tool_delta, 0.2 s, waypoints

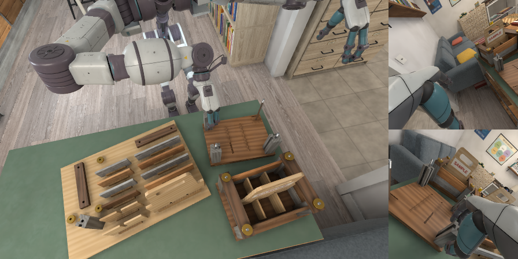R 13 667 450, -9 100 -1, 23 1 -97, 52, tips 21 22 153, 33 95 154, 9 94 154. L 478 477 605, 1 100 0, -34 0 94, 119, tips 21 14 152, 30 -130 154, 6 -130 154. Camera 1523, -6 86 50, 100 7 0

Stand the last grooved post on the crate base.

R498500473500500500499t500501500i500498500m500500500 L500500500
